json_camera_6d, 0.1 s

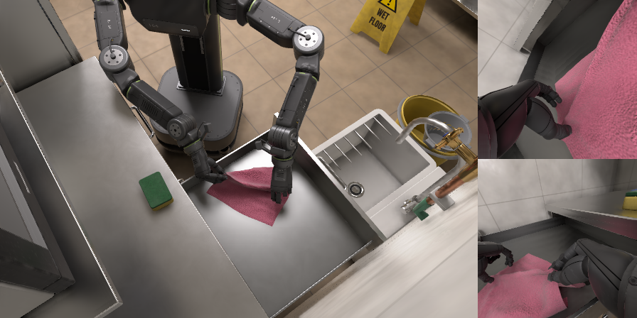R -49 56 1153, 74 41 53, -16 88 -46, 0, tips 13 32 106, 19 41 105, 7 41 107, -8 36 47, -18 35 43. L 127 104 1181, 16 48 86, 19 -88 45, 43, tips 12 -11 104, 20 -67 106, 5 -67 105, -8 -33 56, -18 -33 50. Camera 1141, 0 -43 -90
{"right": {"position": [-0.049, 0.056, 1.153], "rotation": [0.651, -0.252, -0.716, -0.162, 0.875, -0.455], "gripper": 0.000, "thumb": [0.013, 0.032, 0.106], "index": [0.019, 0.041, 0.105], "middle": [0.007, 0.041, 0.107], "ring": [-0.008, 0.036, 0.047], "little": [-0.018, 0.035, 0.043]}, "left": {"position": [0.127, 0.104, 1.181], "rotation": [-0.969, -0.087, 0.231, 0.185, -0.875, 0.447], "gripper": 0.043, "thumb": [0.012, -0.011, 0.104], "index": [0.020, -0.067, 0.106], "middle": [0.005, -0.067, 0.105], "ring": [-0.008, -0.033, 0.056], "little": [-0.018, -0.033, 0.050]}}

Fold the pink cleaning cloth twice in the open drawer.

{"right": {"position": [-0.049, 0.056, 1.153], "rotation": [0.651, -0.252, -0.716, -0.162, 0.875, -0.455], "gripper": 0.000, "thumb": [0.014, 0.052, 0.098], "index": [0.017, 0.033, 0.101], "middle": [0.004, 0.031, 0.101], "ring": [-0.008, 0.035, 0.048], "little": [-0.018, 0.034, 0.043]}, "left": {"position": [0.128, 0.106, 1.196], "rotation": [-0.969, -0.087, 0.231, 0.185, -0.876, 0.446], "gripper": 0.046, "thumb": [0.013, -0.010, 0.104], "index": [0.020, -0.068, 0.106], "middle": [0.005, -0.068, 0.105], "ring": [-0.008, -0.033, 0.056], "little": [-0.018, -0.033, 0.049]}}
